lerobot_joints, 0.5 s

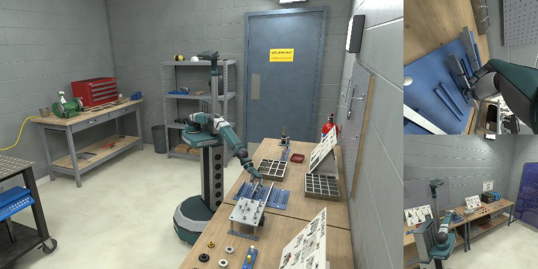R joints -97 71 51 10 -47, -27 797 32, 39 36 -85, -68 74 0, 2, tips 15 37 125, 21 54 126, 4 55 126. Torso joints 639. Base. Camera 842 2031 900, -37 -87 -32, -92 40 -3
{"j1.pos": -97.2, "j2.pos": 71.4, "j3.pos": 51.0, "j4.pos": 10.1, "j5.pos": -46.5, "grip.pos": 2, "thumb_x.pos": 15.3, "thumb_y.pos": 37.1, "thumb_z.pos": 124.7, "index_x.pos": 21.2, "index_y.pos": 54.0, "index_z.pos": 126.2, "middle_x.pos": 4.0, "middle_y.pos": 54.8, "middle_z.pos": 125.6, "t1.pos": 639.1, "forward.pos": 0.0, "left.pos": 0.0, "turn_left.pos": 0.0}

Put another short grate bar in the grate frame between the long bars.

{"j1.pos": -97.2, "j2.pos": 69.9, "j3.pos": 52.2, "j4.pos": 10.4, "j5.pos": -46.5, "grip.pos": 0, "thumb_x.pos": 17.4, "thumb_y.pos": 55.6, "thumb_z.pos": 117.9, "index_x.pos": 20.3, "index_y.pos": 41.1, "index_z.pos": 121.1, "middle_x.pos": 4.7, "middle_y.pos": 49.6, "middle_z.pos": 122.7, "t1.pos": 639.2, "forward.pos": -0.4, "left.pos": 0.0, "turn_left.pos": 0.0}
